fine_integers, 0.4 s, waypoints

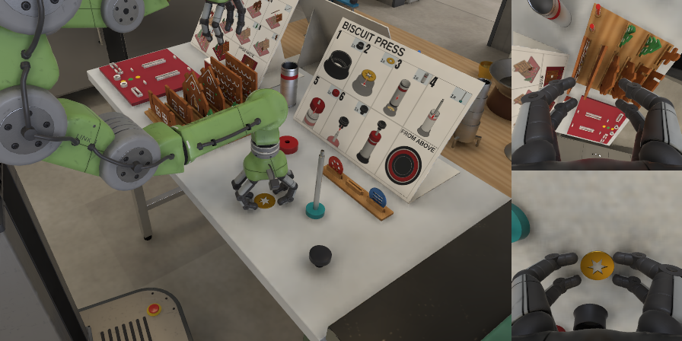R 434 -83 -1, 1 0 -100, -99 16 -1, 45, tips 18 -32 132, 18 29 131, -18 30 131, -18 -31 131. L 500 335 225, 0 0 -100, -84 -54 0, 62, tips 18 39 147, 18 -39 147, -18 -39 147, -18 39 147. Base. Camera 116 -767 735, 30 70 -65, 92 -40 0
43436,-8348,-146,-20317,23842,-115,4530,1847,-3205,13175,1842,2924,13090,-1842,3028,13092,-1842,-3132,13142,49979,33537,22459,27551,-15073,50,6195,1842,3903,14653,1842,-3892,14683,-1842,-3892,14683,-1842,3888,14683,0,0,0

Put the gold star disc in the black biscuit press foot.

43149,-8348,-662,-20351,23885,19,3999,1848,-2792,13036,1842,2627,13064,-1842,2605,13079,-1842,-2784,13017,50045,33547,22447,27545,-15069,38,6252,1842,3936,14680,1842,-3927,14685,-1842,-3928,14685,-1842,3923,14686,3,15,2
